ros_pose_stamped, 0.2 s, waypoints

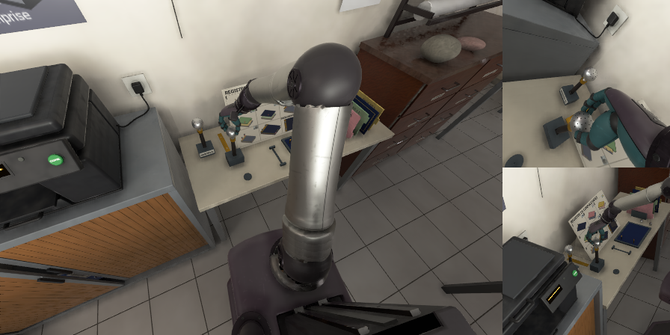R 594 78 213, 0 0 -100, 69 72 0, 38, tips 16 18 124, 24 70 125, 7 72 126, -10 43 56, -22 42 51. Camera 11 136 777, 55 -14 -82, -24 -97 0
pose: {position: {x: 0.5942, y: 0.0776, z: 0.2134}, orientation: {x: 0.373, y: 0.928, z: -0.002, w: 0.000}}
gripper: {position: 0.0376}
thumb: {thumb_x: 0.0159, thumb_y: 0.0183, thumb_z: 0.1244}
index: {index_x: 0.0237, index_y: 0.0700, index_z: 0.1249}
middle: {middle_x: 0.0067, middle_y: 0.0718, middle_z: 0.1255}
ring: {ring_x: -0.0100, ring_y: 0.0433, ring_z: 0.0556}
little: {little_x: -0.0220, little_y: 0.0416, little_z: 0.0506}

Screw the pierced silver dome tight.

pose: {position: {x: 0.5925, y: 0.0767, z: 0.2091}, orientation: {x: 0.388, y: 0.922, z: -0.003, w: -0.004}}
gripper: {position: 0.0230}
thumb: {thumb_x: 0.0185, thumb_y: 0.0519, thumb_z: 0.1141}
index: {index_x: 0.0216, index_y: 0.0550, index_z: 0.1208}
middle: {middle_x: 0.0060, middle_y: 0.0535, middle_z: 0.1185}
ring: {ring_x: -0.0101, ring_y: 0.0436, ring_z: 0.0555}
little: {little_x: -0.0217, little_y: 0.0415, little_z: 0.0505}
